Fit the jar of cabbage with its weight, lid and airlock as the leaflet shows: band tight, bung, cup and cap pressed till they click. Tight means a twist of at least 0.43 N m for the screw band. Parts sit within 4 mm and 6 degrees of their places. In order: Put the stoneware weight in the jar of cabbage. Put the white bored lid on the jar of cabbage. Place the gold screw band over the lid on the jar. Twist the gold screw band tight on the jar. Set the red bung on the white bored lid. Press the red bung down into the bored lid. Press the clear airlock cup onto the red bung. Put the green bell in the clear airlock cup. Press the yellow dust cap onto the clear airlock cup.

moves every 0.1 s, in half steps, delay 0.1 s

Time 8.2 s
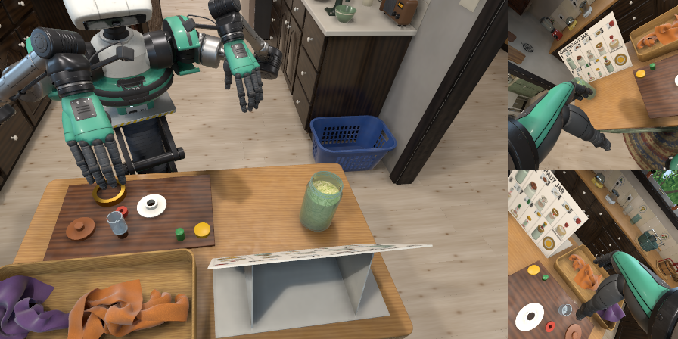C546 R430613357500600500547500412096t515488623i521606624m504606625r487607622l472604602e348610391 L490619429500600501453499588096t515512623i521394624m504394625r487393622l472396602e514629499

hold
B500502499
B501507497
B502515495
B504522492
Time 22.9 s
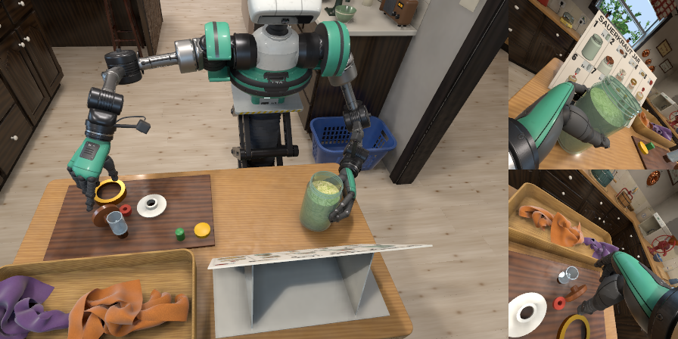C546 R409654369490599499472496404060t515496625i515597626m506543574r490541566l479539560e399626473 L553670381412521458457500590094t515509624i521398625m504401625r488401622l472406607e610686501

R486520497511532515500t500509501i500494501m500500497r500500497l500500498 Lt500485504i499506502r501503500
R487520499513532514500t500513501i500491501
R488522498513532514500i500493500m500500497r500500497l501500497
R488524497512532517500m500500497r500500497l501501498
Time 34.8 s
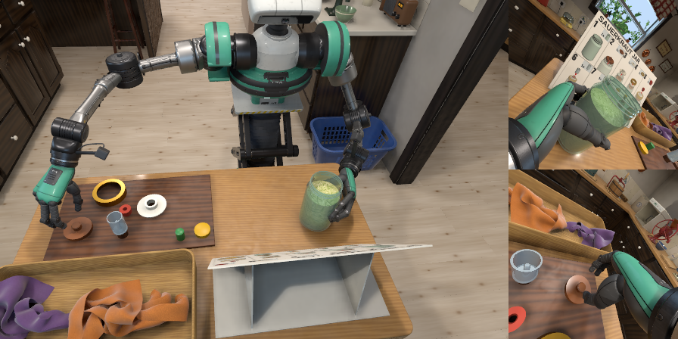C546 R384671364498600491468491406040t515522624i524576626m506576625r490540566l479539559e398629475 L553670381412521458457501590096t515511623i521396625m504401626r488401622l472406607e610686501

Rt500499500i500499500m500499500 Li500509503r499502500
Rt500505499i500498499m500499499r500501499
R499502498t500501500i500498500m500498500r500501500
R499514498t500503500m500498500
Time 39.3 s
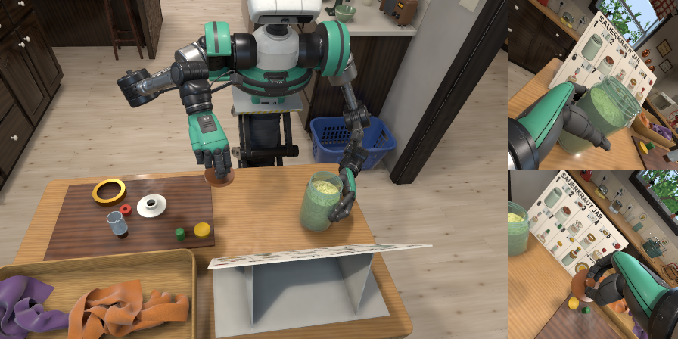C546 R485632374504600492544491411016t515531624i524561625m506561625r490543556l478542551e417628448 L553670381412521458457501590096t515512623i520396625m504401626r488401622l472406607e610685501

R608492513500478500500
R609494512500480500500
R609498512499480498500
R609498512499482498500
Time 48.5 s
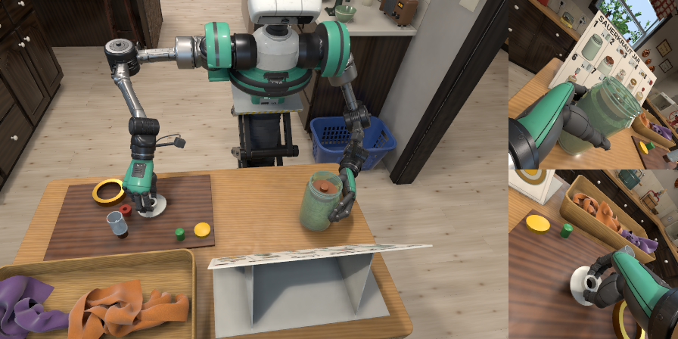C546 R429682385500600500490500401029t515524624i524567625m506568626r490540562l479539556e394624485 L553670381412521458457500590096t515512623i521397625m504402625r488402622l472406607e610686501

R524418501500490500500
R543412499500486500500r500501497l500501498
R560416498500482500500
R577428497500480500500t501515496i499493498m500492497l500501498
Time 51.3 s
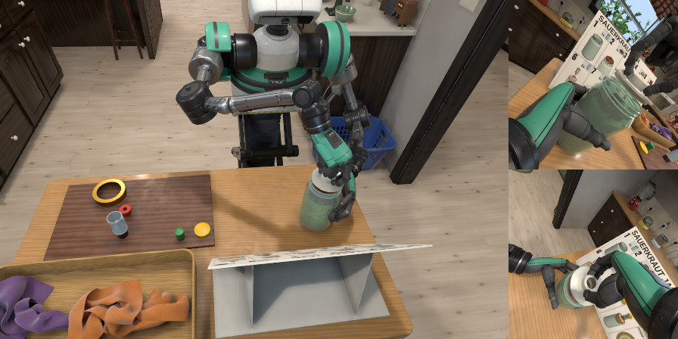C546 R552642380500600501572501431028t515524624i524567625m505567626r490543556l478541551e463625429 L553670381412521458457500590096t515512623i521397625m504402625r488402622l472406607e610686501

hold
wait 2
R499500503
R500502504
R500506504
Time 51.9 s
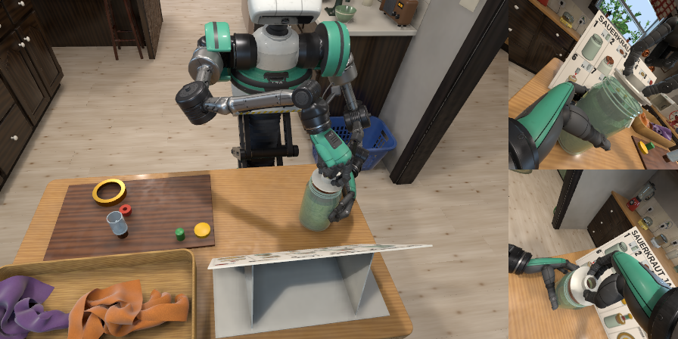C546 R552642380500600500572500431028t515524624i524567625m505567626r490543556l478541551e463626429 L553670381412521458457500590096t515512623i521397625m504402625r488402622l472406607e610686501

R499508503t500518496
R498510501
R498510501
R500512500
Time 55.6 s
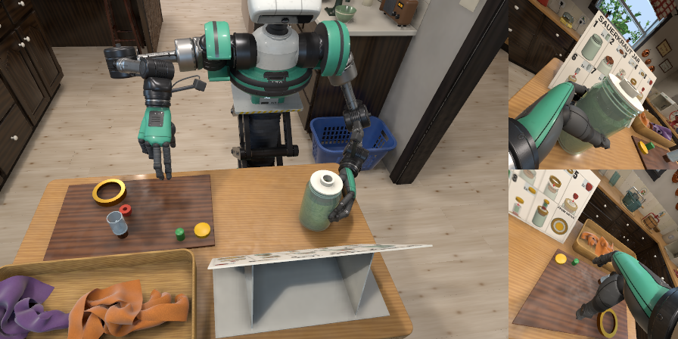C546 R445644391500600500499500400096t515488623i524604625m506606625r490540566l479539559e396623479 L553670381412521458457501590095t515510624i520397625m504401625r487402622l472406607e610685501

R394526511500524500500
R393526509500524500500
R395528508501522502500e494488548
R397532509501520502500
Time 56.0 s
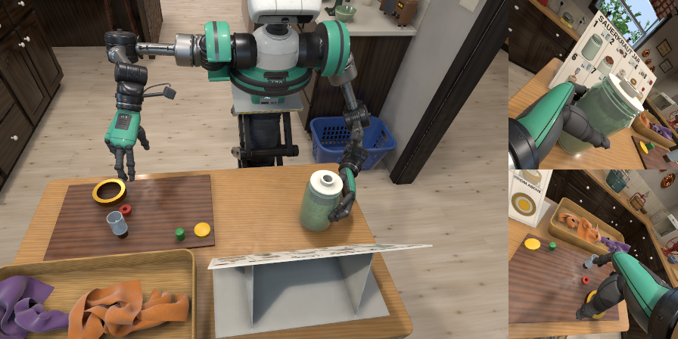C546 R423649393500600500482500402096t515488623i524604625m506606625r490540566l479539559e393618493 L553670381412521458457501590095t515510624i520397625m504401625r487402622l472406607e610685501

R402542509498518501500
R410552508498518501500
R427568507500516500500
R445576504500512500500
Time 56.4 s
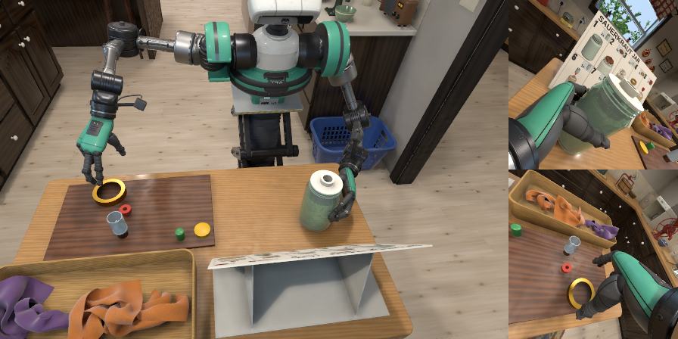C546 R402658395500600500468500405096t515488623i524604625m506606625r490540566l479539559e393615501 L553670381412521458457501590095t515510624i520397625m504401625r487402622l472406607e610686501

R468570503
R486552502499504503500
R496528502
R500510500500500500500
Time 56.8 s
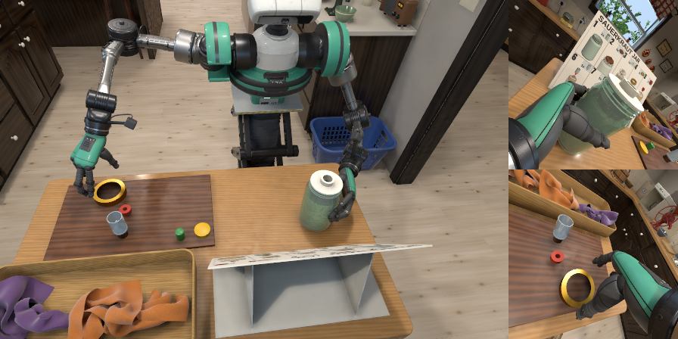C546 R394672395500600500463500407096t515488623i524604625m506606625r490540566l479539559e393614502 L553670381412521458457501590095t515510624i520397625m504401625r487402622l472406607e610686501

hold
Lt499485503i501506501r501502500
R502502499
R504514500
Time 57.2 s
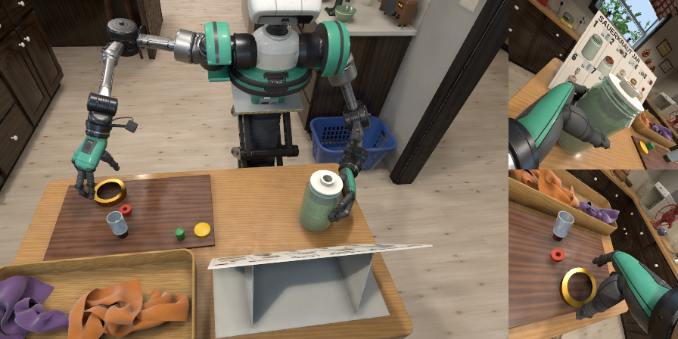C546 R394673395500600500463500407096t515488623i524604625m506606625r490540566l479539559e393614502 L553670381412521458457501590095t515510624i520398625m504401625r488402622l472406607e610686501

R506528499
R504540500
R502546499
R501542502
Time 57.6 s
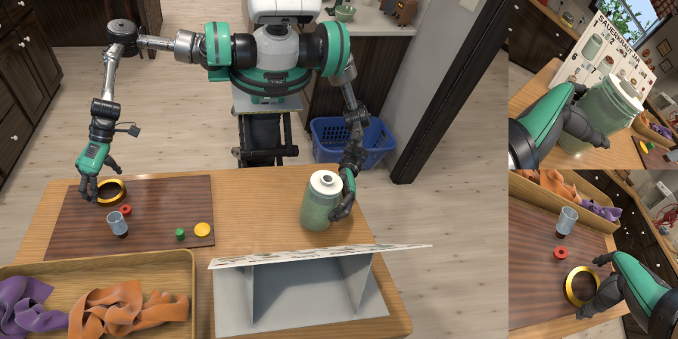C546 R395679395500600500463500407096t515488623i524604625m506606625r490540566l479539559e393615501 L553670381412521458457500590094t515510624i521400625m504401625r488402622l472406607e610686501

R500530500t500508502i500497501m500497500 Li500503501m500510500r500503501
R500514500t500510502i500495501m500495500
R500506500t500509501i500496500
Rt500501500i500502499m500495500
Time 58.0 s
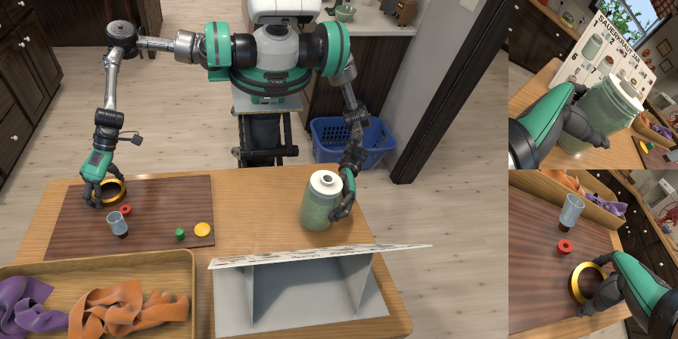C546 R395685395500600500463500407095t515493624i524602626m506603625r490540566l479539559e393616500 L553670381412521458457500590094t515510624i521399625m504401625r488402622l472406607e610686501

Rm500495500
Rm500495500
Rm500495500
Rm500495500
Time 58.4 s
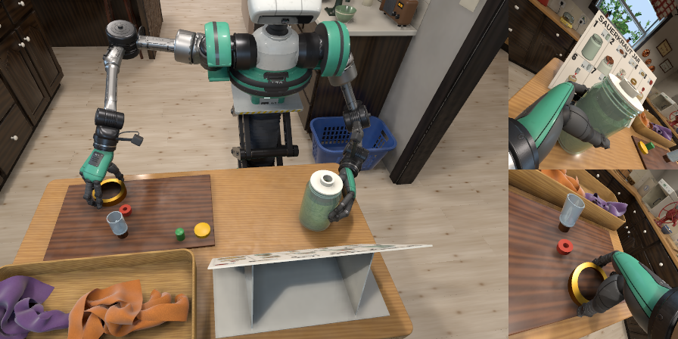C546 R395685395500600500463500407092t515492624i524601626m506597625r490540566l479539559e393615500 L553670381412521458457500590094t515510624i521399625m504401625r488402622l472406607e610686501

Rt500510502i500499500m500497500r500500499
Rt500519502i500496501m500494500r500500497l500500498
Rt500526503i499493502m500491500
R500498500t500524502i499493502m500490500r500500497l501500497
R500484500r500500497
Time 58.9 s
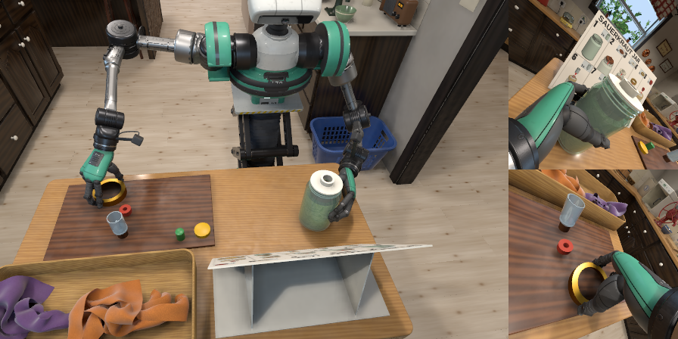C546 R395685395500600500463500407088t515495624i524600626m506596625r490540564l479539557e393615500 L553670381412521458457500590094t515510624i521399625m504401625r488402622l472406607e610686501

R502464499500498500500t501521502i499492502m500489500r500500497l501501498
R510436498500492500500r500500497l500500498e499500513
R523414497500488500500
R544408496500484500500t500521502r500501497l500500498
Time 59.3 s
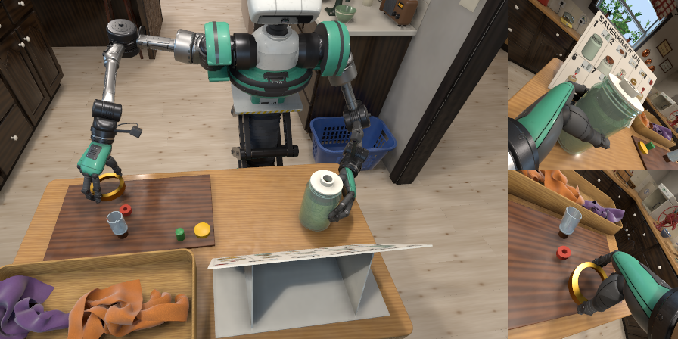C546 R397676395500600500466500406088t515496625i524600626m506597625r490540560l479540555e393615501 L553670381412521458457500590094t515510624i521399625m504401625r488402622l472406607e610686501

R563414495500482500500
R581428491500480500500
R592440491502478499500r500501498l500501498
R598454491502476499500
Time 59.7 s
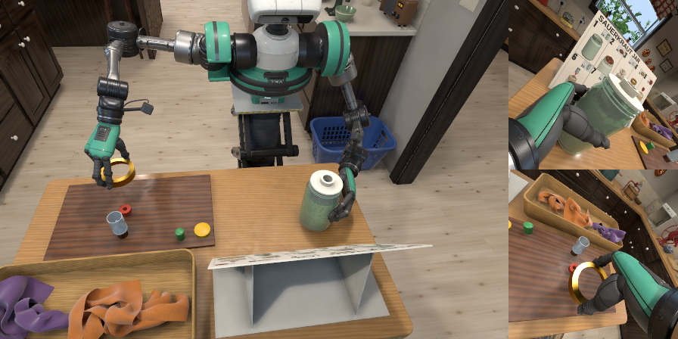C546 R411659394500600500479500402088t515496625i524600626m506597625r490541558l479540553e393615501 L553670381412521458457500590094t515510624i521399625m504401625r488402622l472406607e610685501

R603462491500474500500
R606468489500474500500m500488500r499501499l500501499
R606468489500472500500
R606468489499472498500 Lt501485503r500502500
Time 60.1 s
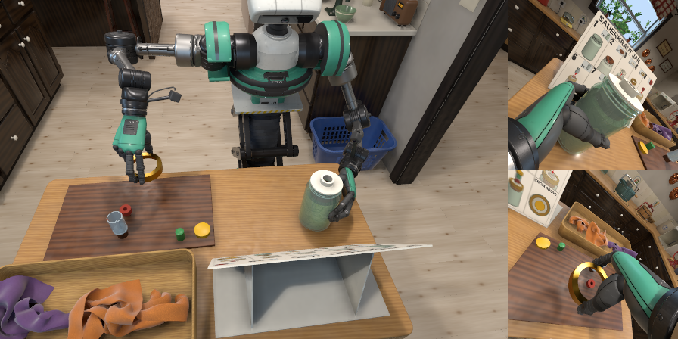C546 R432651392499600500497500400088t515496625i524600626m506597626r490542556l478541551e393619492 L553670381412521458457500590094t515510624i521399625m504401625r488402622l472406607e610685501

R606468489499472498500
R606472489502470499500
R607474491502470499500
R607476491500470500500e538518421
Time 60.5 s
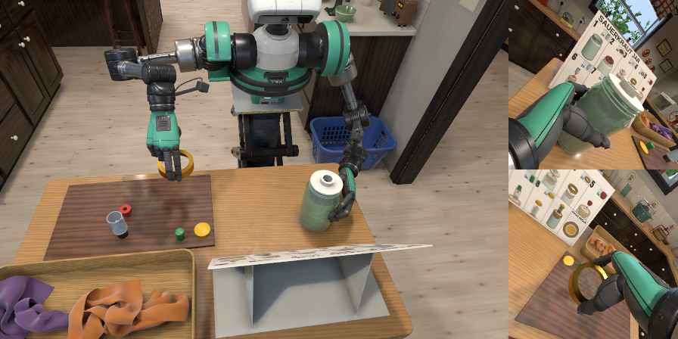C546 R455645390500600500518500402088t515496625i524600626m506597626r490542556l478542551e397625476 L553670381412521458457500590094t515510624i521399625m504401625r488402622l472406607e610685501

R608478489499470498500e543510423
R608478489499470498500
R609480490500470500500
R609484490500470500500
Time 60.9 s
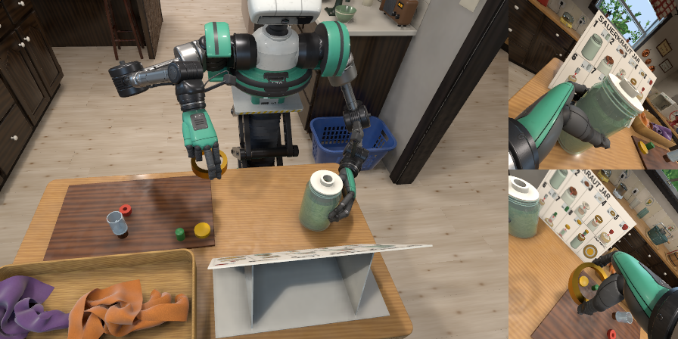C546 R477641387500600500539500408088t515496625i524600626m506597626r490542556l478542551e406628460 L553670381412521458457501590094t515510624i521399625m504401625r488402622l472406607e610686501

R609484490499472498500
R609486490499472498500
R611488490500472500500
R611490490498474501500
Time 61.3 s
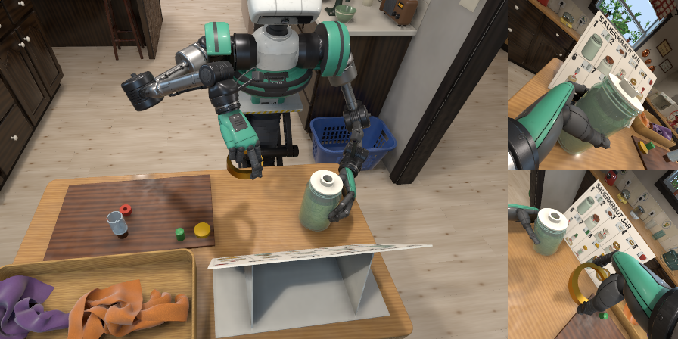C546 R500638385500600501558501418088t515496625i524600626m506597626r490542556l478542551e420629445 L553670381412521458457501590094t515510624i521399625m504401625r488402622l472406607e610686501

R611494490497476499500
R609494490499478498500
R609494490499478498500
R609494490499480498500
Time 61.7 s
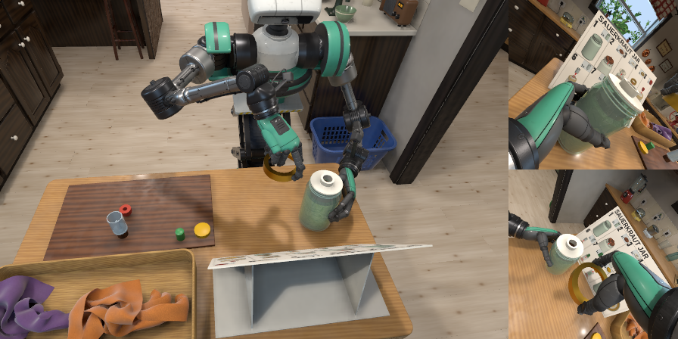C546 R523636383499600501571501430088t515496625i524600626m506597626r490542556l478542551e438627435 L553670381412521458457501590094t515510624i521399625m504401625r488402622l472406607e610686501

R609500490499482498500
R606508489497484499500
R596520490497488499500
R560532494499494498500
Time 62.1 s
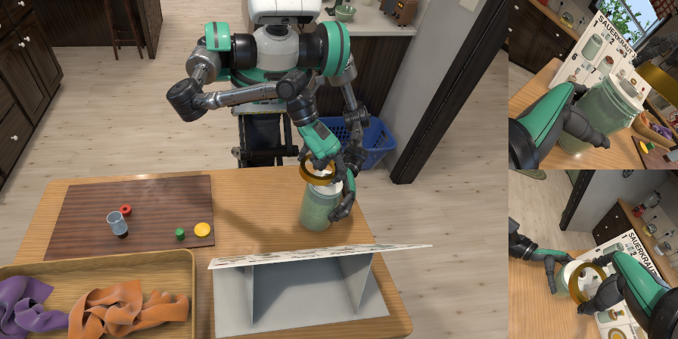C546 R543636381499600501579501439088t515496625i524600626m506597626r490542556l478542551e457624430 L553670381412521458457501590094t515510624i521399625m504401625r488402622l472406607e610686501

R525540498499498498500t499520502m501488500r500501500
R503528497 Lt499486503i499503501r500503501
R497510499
hold
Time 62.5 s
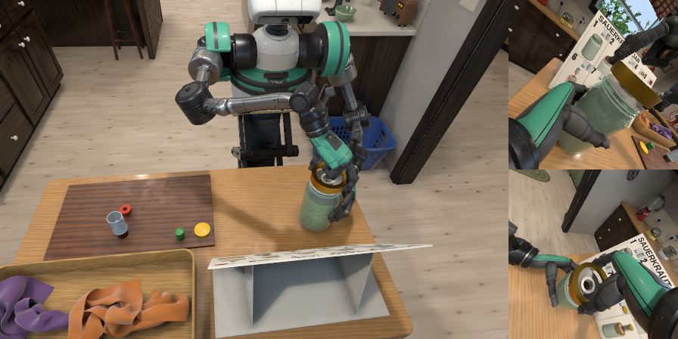C546 R552643380500600500581500441088t514496625i524600626m506597626r490543556l478542551e462626429 L553670381412521458457501590095t515510624i520398625m504401625r488402622l472406607e610686501

hold
Li500504501r500502500
R498502501501500497500
R499504503
R498506501501500497500t502520502
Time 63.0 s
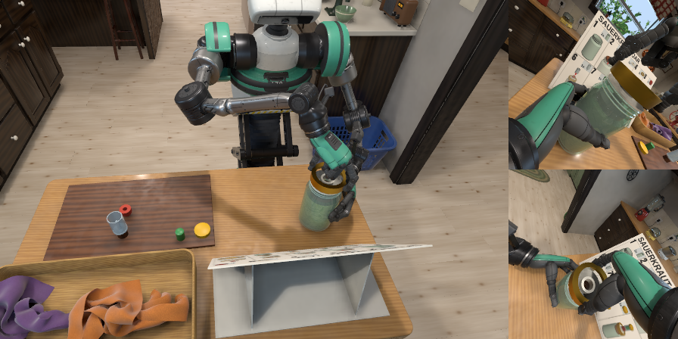C546 R552643380501600500581500441088t514496625i524600626m506597626r490543556l478542551e462626429 L553670381412521458457501590095t515510623i520399625m504401625r487402622l472406607e610686501

R498508501
R498512501
R500512500
R500512500
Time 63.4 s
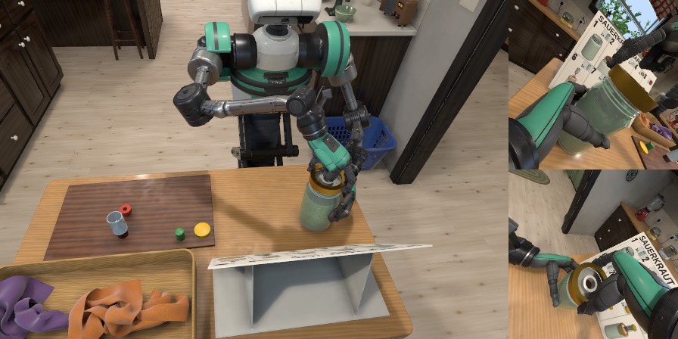C546 R551645381502600501581499441088t515496625i524600626m506597626r490543556l478542551e461628429 L553670381412521458457501590095t515510624i520399625m504401625r487402622l472406607e610686501

R500512500
R500512500
R500510500
R500508500
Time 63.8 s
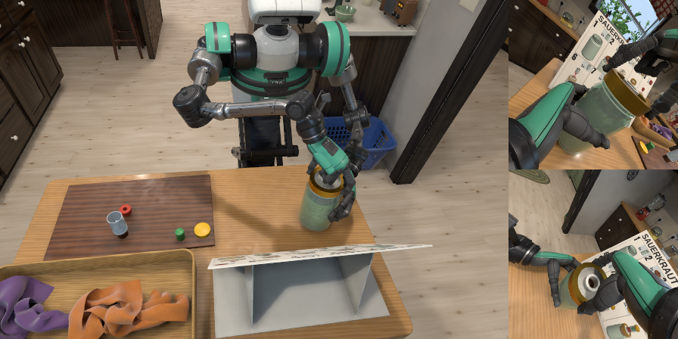C546 R551648380502600501581499441088t515496625i524600626m506597626r490543556l478542551e460629430 L553670381412521458457501590095t515510624i520399625m504401625r487402622l472406607e610686501

R500506500
hold
R500500500
hold
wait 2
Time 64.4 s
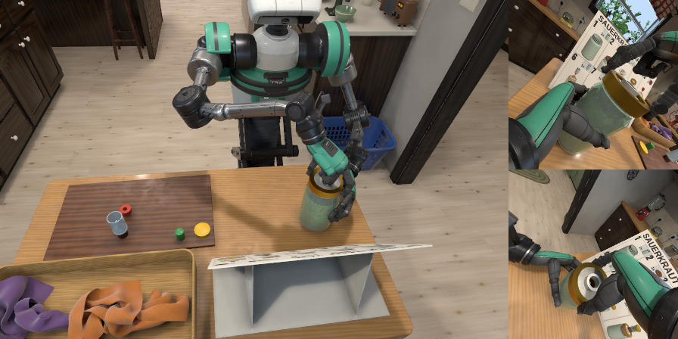C546 R551648381502600501581499441088t515495625i524600626m506596626r490543556l478542551e460629430 L553670381412521458457501590095t515510624i520399625m504401625r487402622l472406607e610686501

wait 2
R502502499502544504500
R503504497502586506500t500528501i499489502m500485499 Lt500477504i500508502m500512500r501504501
R504504498500606504500t500530501i499488502m500484499 Lt500470504i500511503m500514500r501505501
R501504497499610503500e558478499 Lt500470504i500512503m500515500
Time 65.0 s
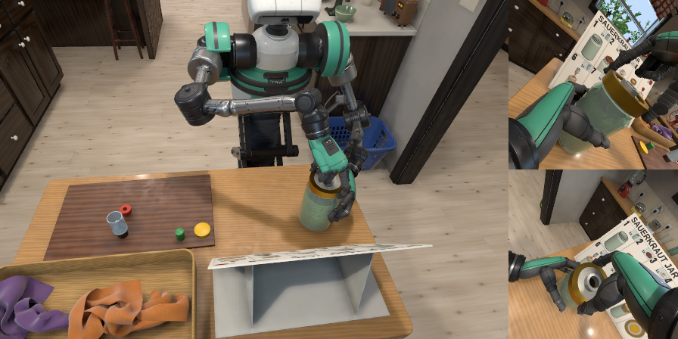C546 R552648380500600501553501415087t514496625i524599627m506596626r490543556l478542551e462627429 L553670381412521458457500590094t515509624i520398625m504401625r488401622l472406607e610686501

R501504497501610502500t502530501
R501504497503610501500e585450510 Li500514503r500504501
R501504497501610502500e591422520
R501504497501608502500e603418532
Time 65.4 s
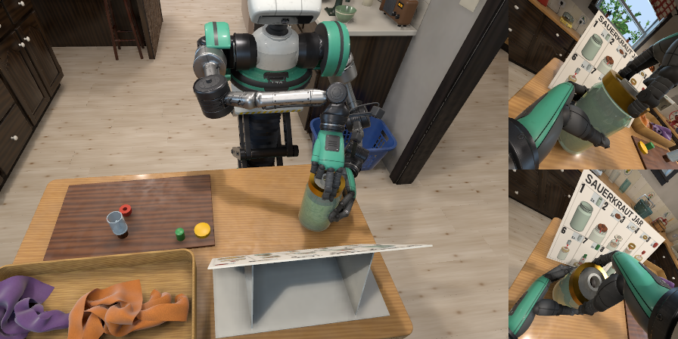C546 R552649380501600501478501402086t513496625i524598627m506597625r490543556l478542551e475620430 L553670381412521458457500590094t515509624i520398625m504401626r488402622l472406607e610686501

R499504498501600502500
R498502496500592500500t505529501m500483499
R498502496500572500500t503516502i499495501m500490500
R499502498500538500500t500502500i500499500m500499500
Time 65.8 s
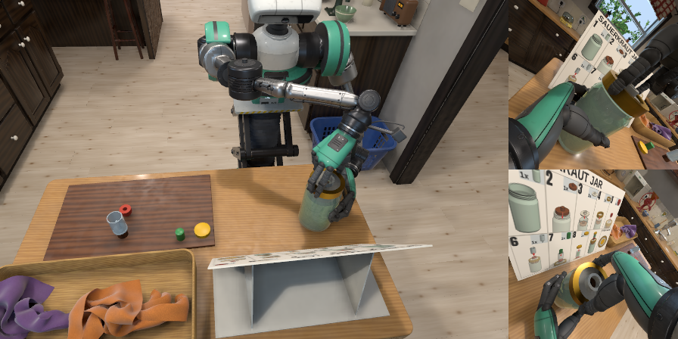C546 R551649380500600500421500439086t513496625i524598627m506597625r490543556l478542551e495610437 L553670381412521458457500590094t515508624i521399625m504401626r487401623l472406607e610685501

Rt500499500i500501500m500501500
R499500498t500499500i500501500m500501500
Rt500499500i500502499m500502500
Rt500499500m500503500
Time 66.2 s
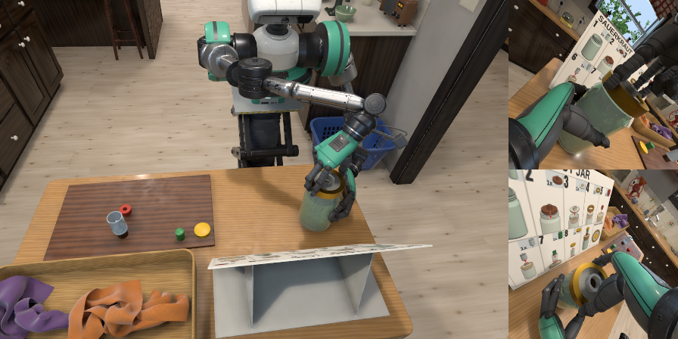C546 R551649380500600500415500447092t512493624i524600626m506599625r490543556l478542551e502611440 L553670381412521458457501590094t515509624i521399625m504401626r487401623l472406607e610685501

Rt502496499i500503499m500507500r500498502l500499501
Rt503495499i500504499r500499504l501498505
Rt502497499i500504499m500504500l500499504
Rt501499500i500501500r500499506l500499503
